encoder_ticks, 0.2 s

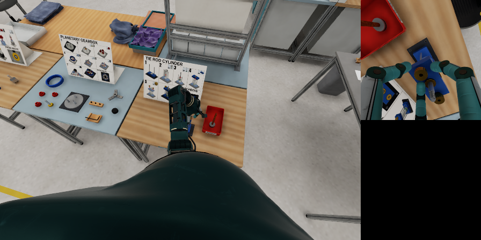R joints -16 27 71 -39 -89 -105, 546 56 962, 0 -1 -100, -46 89 -1, 42, tips 0 -29 153, 25 15 152, -26 15 152. Torso joints 842. Base. Camera 94 14 1720, 48 11 -87, 21 -98 0
1871,2357,2859,1599,1033,856,42,0,-29,153,25,15,152,-26,15,152,842,0,0,2048

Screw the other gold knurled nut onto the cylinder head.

1873,2336,2886,1613,1077,801,42,0,-29,153,26,15,152,-26,15,152,842,0,0,2048
